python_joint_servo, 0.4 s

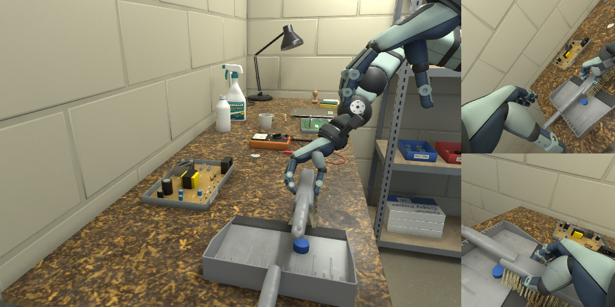R joints 110 5 58 86 28 12 9, 570 114 93, -4 57 -82, 100 -2 -7, 30, tips 13 16 104, 20 58 105, 3 59 105, -10 57 102. L joints 169 44 39 114 60 -18 -28, 470 261 312, 1 0 -100, -100 0 -1, 81, tips 13 10 103, 18 -89 104, 3 -89 105, -11 -90 102. Torso joints 729. Camera 555 720 394, 26 -90 -35, -96 -27 -2
right.servo_j([1.916, 0.080, 1.005, 1.506, 0.497, 0.212, 0.152])
right.gripper.move(0.030)
right.move_thumb(0.013, 0.016, 0.104)
right.move_index(0.020, 0.058, 0.105)
right.move_middle(0.003, 0.059, 0.105)
right.move_ring(-0.010, 0.057, 0.102)
left.servo_j([2.944, 0.760, 0.678, 1.993, 1.049, -0.314, -0.483])
left.gripper.move(0.081)
left.move_thumb(0.013, 0.010, 0.103)
left.move_index(0.018, -0.089, 0.104)
left.move_middle(0.003, -0.089, 0.105)
left.move_ring(-0.011, -0.090, 0.102)
torso.move(0.729)

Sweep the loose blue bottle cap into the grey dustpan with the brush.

right.servo_j([1.938, 0.115, 1.012, 1.538, 0.490, 0.207, 0.154])
right.gripper.move(0.015)
right.move_thumb(0.017, 0.056, 0.087)
right.move_index(0.017, 0.034, 0.096)
right.move_middle(0.003, 0.046, 0.101)
right.move_ring(-0.010, 0.052, 0.101)
left.servo_j([2.945, 0.762, 0.676, 1.993, 1.049, -0.313, -0.485])
